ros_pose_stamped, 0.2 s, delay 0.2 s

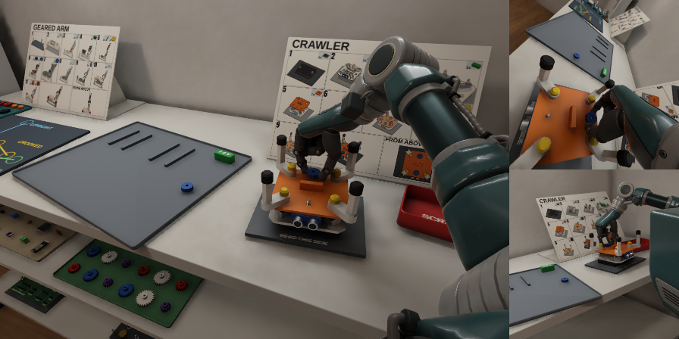R 592 18 79, 0 0 -100, -6 100 0, 11, tips 15 29 124, 15 65 125, 7 45 63, -10 43 56, -22 42 51. Camera 171 -230 377, 62 59 -53, 68 -73 -1
pose: {position: {x: 0.5921, y: 0.0176, z: 0.0791}, orientation: {x: 0.030, y: -1.000, z: -0.002, w: 0.000}}
gripper: {position: 0.0109}
thumb: {thumb_x: 0.0154, thumb_y: 0.0288, thumb_z: 0.1240}
index: {index_x: 0.0153, index_y: 0.0645, index_z: 0.1250}
middle: {middle_x: 0.0068, middle_y: 0.0449, middle_z: 0.0628}
ring: {ring_x: -0.0100, ring_y: 0.0426, ring_z: 0.0558}
little: {little_x: -0.0221, little_y: 0.0421, little_z: 0.0506}

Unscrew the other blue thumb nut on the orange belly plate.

pose: {position: {x: 0.5928, y: 0.0170, z: 0.0806}, orientation: {x: -0.247, y: -0.969, z: 0.001, w: 0.002}}
gripper: {position: 0.0151}
thumb: {thumb_x: 0.0158, thumb_y: 0.0257, thumb_z: 0.1240}
index: {index_x: 0.0151, index_y: 0.0675, index_z: 0.1249}
middle: {middle_x: 0.0068, middle_y: 0.0444, middle_z: 0.0635}
ring: {ring_x: -0.0100, ring_y: 0.0415, ring_z: 0.0568}
little: {little_x: -0.0220, little_y: 0.0410, little_z: 0.0517}
